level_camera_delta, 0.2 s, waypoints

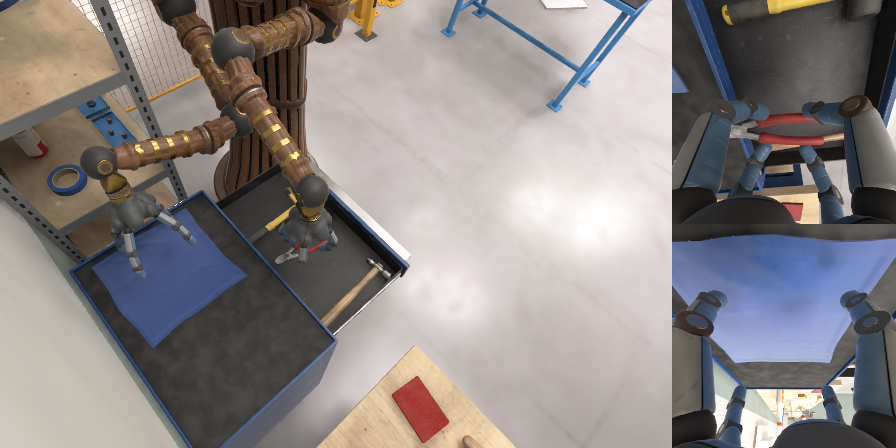R -410 1087 516, 29 91 -31, 95 -30 1, 195, tips 0 -110 179, 110 0 179, 0 109 179, -109 0 179. L 20 1101 545, -1 100 -1, 18 1 98, 70, tips 0 48 178, 43 0 178, -1 -42 178, -48 0 178. Camera 2147, 9 87 49, 100 -10 0

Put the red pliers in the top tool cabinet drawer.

R500500500i500500500m500500500r500500500 L532511533501500499485t500488496i485496495m503516494r516505495
